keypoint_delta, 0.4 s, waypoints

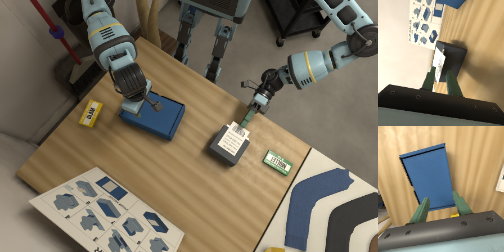R -130 799 301, 1 100 0, -39 0 -92, 56. L 250 889 268, -55 24 -80, 13 97 20, 26. Base. Camera 1766, 4 96 28, 100 -4 0

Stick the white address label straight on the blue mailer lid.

R500500500 L490500488501500500501500500
